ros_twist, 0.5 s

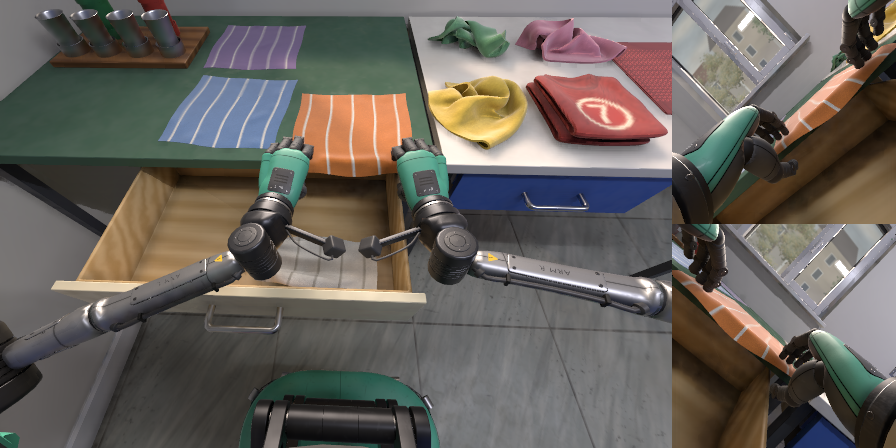R 552 -104 773, 71 0 -71, 70 17 70, 42, tips 15 19 124, 21 76 126, 4 75 125, -12 76 122, -28 77 109. L 551 84 773, 71 0 -70, -69 17 -70, 42, tips 15 -19 124, 21 -75 125, 4 -75 125, -12 -76 121, -28 -78 109. Base. Camera 198 3 1152, 52 3 -85, 4 -100 -1

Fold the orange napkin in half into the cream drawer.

right_twist: {linear: {x: 0.005, y: 0.001, z: -0.005}, angular: {x: 0.00, y: 0.00, z: 0.00}}
right_gripper: {position: 0.042}
right_thumb: {thumb_x: 0.000, thumb_y: 0.000, thumb_z: 0.000}
right_index: {index_x: 0.000, index_y: 0.000, index_z: 0.000}
right_middle: {middle_x: 0.000, middle_y: 0.000, middle_z: 0.000}
right_ring: {ring_x: 0.000, ring_y: 0.000, ring_z: 0.000}
right_little: {little_x: 0.000, little_y: 0.000, little_z: 0.000}
left_twist: {linear: {x: 0.003, y: 0.001, z: -0.006}, angular: {x: 0.00, y: 0.00, z: 0.00}}
left_gripper: {position: 0.042}
left_thumb: {thumb_x: 0.000, thumb_y: 0.000, thumb_z: 0.000}
left_index: {index_x: 0.000, index_y: 0.000, index_z: 0.000}
left_middle: {middle_x: 0.000, middle_y: 0.000, middle_z: 0.000}
left_ring: {ring_x: 0.000, ring_y: 0.000, ring_z: 0.000}
left_little: {little_x: 0.000, little_y: 0.000, little_z: 0.000}
cmd_vel: {linear: {x: 0.000, y: 0.000}, angular: {z: 0.000}}
